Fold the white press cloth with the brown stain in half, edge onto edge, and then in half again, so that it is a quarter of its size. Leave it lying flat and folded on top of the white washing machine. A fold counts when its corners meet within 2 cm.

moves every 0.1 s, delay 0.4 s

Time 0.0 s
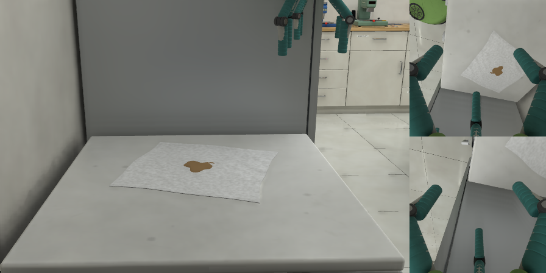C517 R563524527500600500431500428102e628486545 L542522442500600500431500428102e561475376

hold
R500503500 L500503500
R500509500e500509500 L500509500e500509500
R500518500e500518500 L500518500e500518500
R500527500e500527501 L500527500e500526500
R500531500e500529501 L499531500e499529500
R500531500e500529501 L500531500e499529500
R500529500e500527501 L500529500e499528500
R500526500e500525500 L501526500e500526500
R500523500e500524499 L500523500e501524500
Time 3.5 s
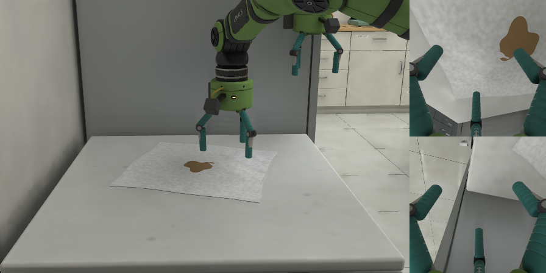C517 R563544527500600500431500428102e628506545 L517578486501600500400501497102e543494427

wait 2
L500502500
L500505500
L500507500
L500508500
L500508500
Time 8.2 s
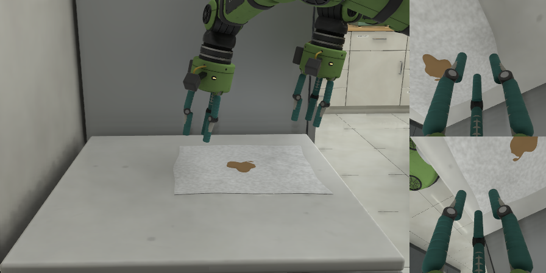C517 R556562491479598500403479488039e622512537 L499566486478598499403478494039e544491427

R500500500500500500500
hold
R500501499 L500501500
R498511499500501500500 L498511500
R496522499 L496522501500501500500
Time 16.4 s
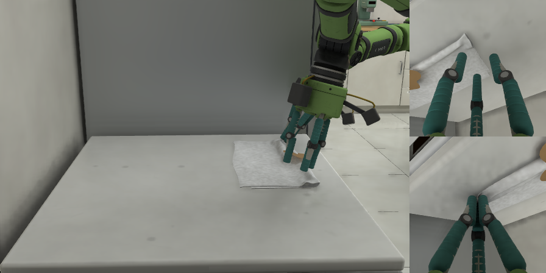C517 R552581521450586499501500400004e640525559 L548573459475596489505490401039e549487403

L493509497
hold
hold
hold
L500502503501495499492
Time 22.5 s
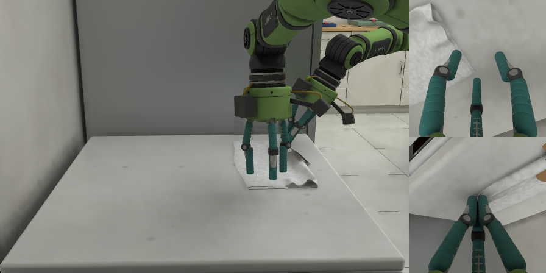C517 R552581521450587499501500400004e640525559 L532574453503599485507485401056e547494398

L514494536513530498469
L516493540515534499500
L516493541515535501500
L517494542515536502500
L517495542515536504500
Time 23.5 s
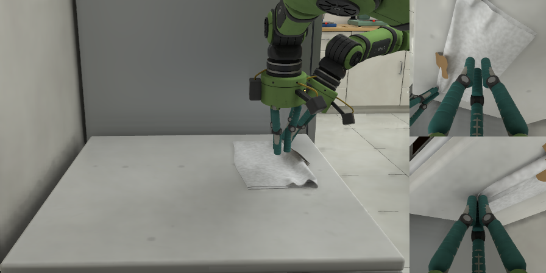C517 R552581521450587499501500400004e640525559 L541571477501599512441510420012e546493403

L513509534512526509500e498497520
L509516525508518507500e498497520
L505522516504511504500e498498520
L502525505e497505514
L500523496498501500500e497506508
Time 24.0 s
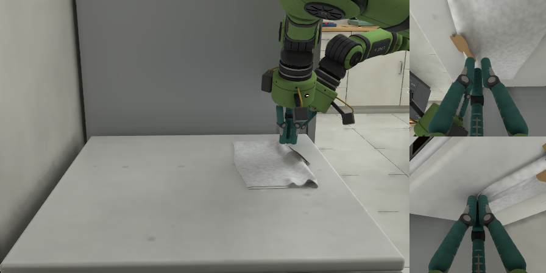C517 R552581521450587499501500400004e640525559 L548572494500595532409513460012e544495409

L501517485496500500500
L501510474493500500500
L503505463492500500500
L503504454491500500500
L503503451491500500500
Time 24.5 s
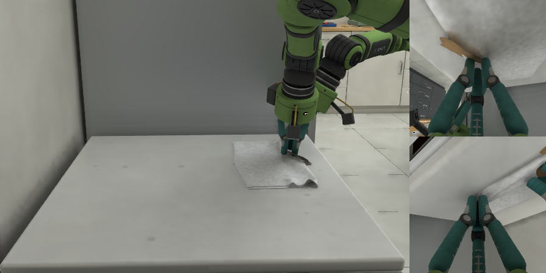C517 R552581521450587499501500400004e640525559 L549581498500594535404510474012e543495416

L503503449490500500500
L504502448489499499500
L504502449489499499500
L503497451490500499500
L503492455491500500500
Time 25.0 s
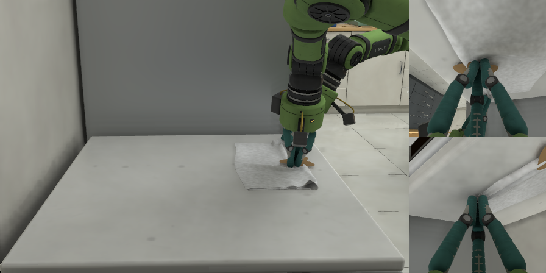C517 R552581521450587499502500400004e640525559 L550582483500597526404507473010e544496408

L501482466493500500500e511514467
L502475477e510510475
L501479489
hold
L500496499
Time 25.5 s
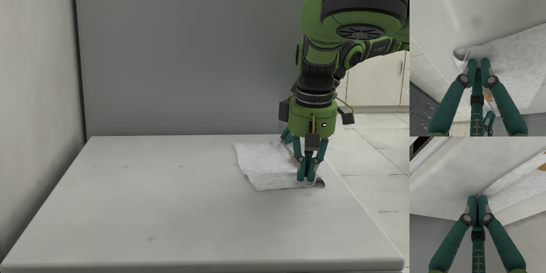C517 R552581521450587499501500400004e640525559 L552581463500599513404504472012e548500391

hold
hold
R500492498499501499535 L499494502500502500527
R500484496498503499500 L497489504500503499500
R499476493496508498500 L494483508499508499500
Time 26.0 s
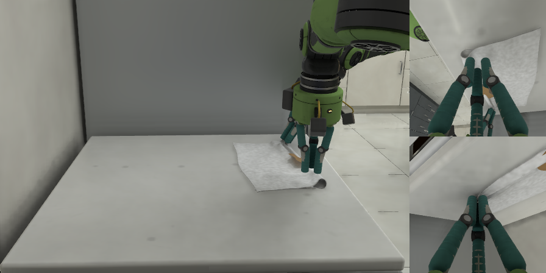C517 R552581521450587499501500400004e640524559 L552575459500599510404503472012e551502385

R499475489493513497500 L491482512499512498500
R499478484489520495500 L489483518499519498500
R499482481486525494500 L486486522499523497500
R499486478485529493500 L485489525500527497500
R498486478485531494500 L483490526501528497500
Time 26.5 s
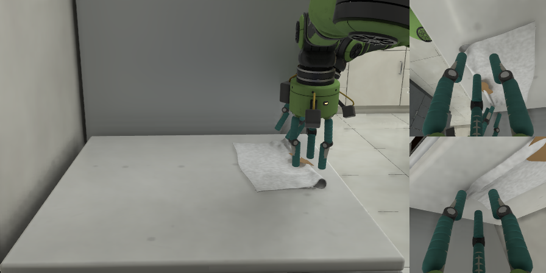C517 R552576520451587499496497400039e639522558 L551571460501600510403504477039e551500386

R499487477485532493500 L483491525501529497500
R499487477486532493500 L483491525502529496500
R499488477486532493500 L484491525502530496500
R498488477487533493500 L484491526503530496500
R498488477487533493500 L483491526503530497500
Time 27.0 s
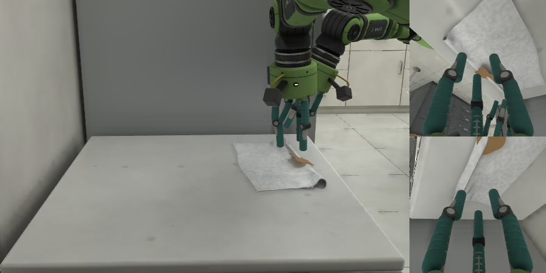C517 R552568512458591499459480411039e633519553 L545565470509599507401508511039e548493397

R499487476488534493500 L483491526503529496500
R499487477489533493500 L483491525504529496500
R499488477490532494500 L484491525504528496500
R499489481492529494500 L486493522504525496500
R499491484493524495500 L489494518504520497500
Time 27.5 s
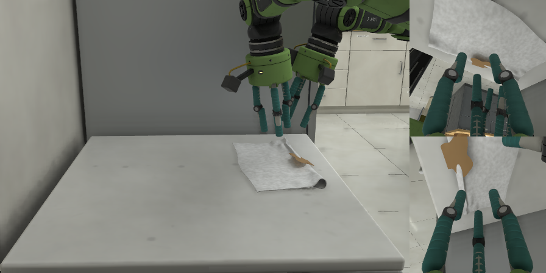C517 R551563502468595498421472446039e626516545 L538561481517599504416512552039e545491410

R499494490496515497500 L494497511503512498500
L497498505
L499500501500502500500
R501500500500500500500
hold
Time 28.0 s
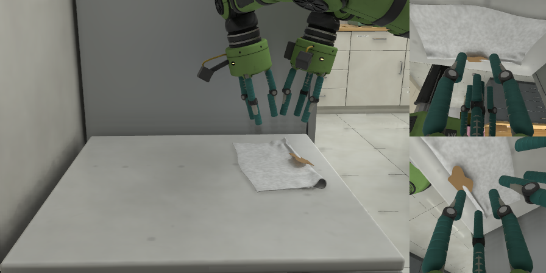C517 R551558493475597498404475487039e621513536 L532558490524597502441513579039e543493423

R500502500 L500501500
R500510499 L500510500
R499521499 L500521499
R499535499 L499535499
R499543500500501500500 L499543499
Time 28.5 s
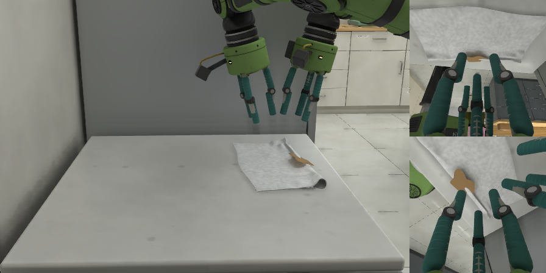C517 R551558493476597498403476491039e620513535 L531558491524597502443513582039e543493425

R499545499 L500545499500501500500
R500542499 L500542499e497512506
R500533499 L500533499e498509505
R500524499 L500524499e499505505
R500515499 L500515500
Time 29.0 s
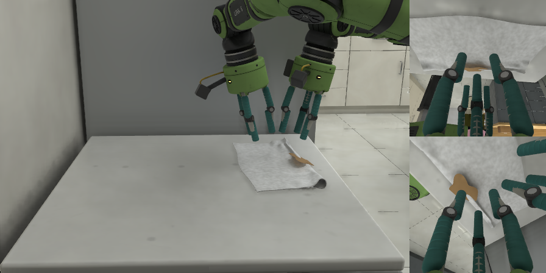C517 R550568492476597498403476491039e620518535 L531567490524597502443513581039e542497426

R500510500 L500510500
hold
hold
hold
hold
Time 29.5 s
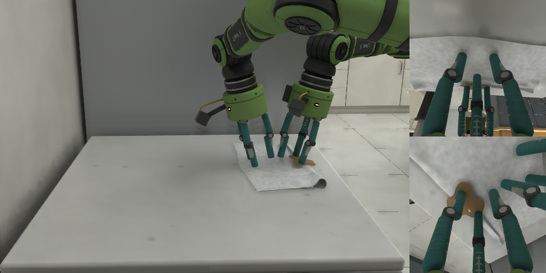C517 R550581492476597498403476492039e620525535 L531581490524597501444513582039e541501428

R500506500500500500461 L500506500500500500490
R500508500 L500507500500500499490
L500508500500500499490
L500507499499500499490
L500507499499500499490
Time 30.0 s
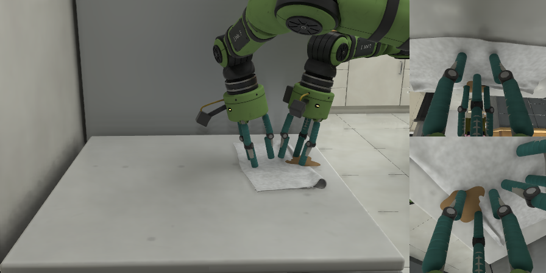C517 R550582492476597498403475492038e620525535 L531581490524597502444512582039e541501428

L500506499499500499490
L500506499500500499491
L499505499500500499495
hold
hold
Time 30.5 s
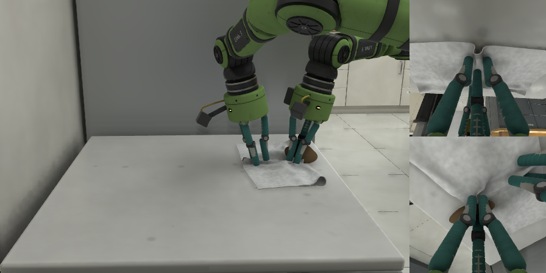C517 R551582492475597498404475491005e620526535 L531582490523597502444512582015e541501428

hold
R499500501 L499499499
R499494501 L499494499499500500490
R499486501 L499486500
R500478501 L499479500
R501474500 L500473500
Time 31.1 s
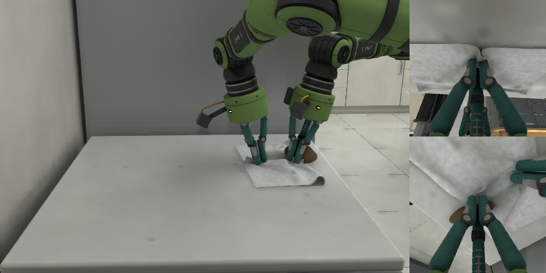C517 R551582492475597498404475491005e620526535 L532582490524597502444512582006e541502428

R501473500 L500473500
R501477500 L499477500
R500482500 L499482500
R500489500 L499489500
hold
